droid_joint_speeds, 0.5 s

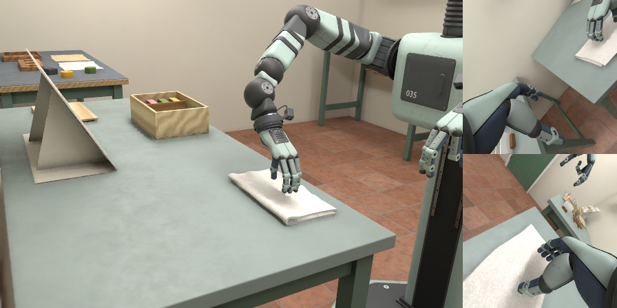R joints 113 8 38 73 1 -40 -82, 548 13 41, -1 0 -100, 0 100 0, 64, tips 12 1 105, 18 78 105, 3 77 105, -11 78 102. L joints 170 1 -29 132 -20 -4 -20, 429 309 165, 0 0 -100, -100 0 0, 76, tips 12 5 104, 20 -84 105, 5 -83 105, -8 -34 56. Torso joints 655. Base. Camera 1061 754 423, -43 -84 -34, -89 45 2

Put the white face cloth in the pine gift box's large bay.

[-0.03, -0.01, -0.01, 0.00, -0.01, 0.02, -0.01, 0.21, 0.000, 0.000, 0.000, 0.000, 0.000, 0.000, 0.000, 0.000, 0.000, 0.000, 0.000, 0.000, 0.00, 0.00, 0.00, 0.00, 0.00, 0.00, 0.00, 0.05, 0.000, 0.000, 0.000, 0.000, 0.000, 0.000, 0.000, 0.000, 0.000, 0.000, 0.000, 0.000, 0.000, 0.000, 0.000, 0.000]
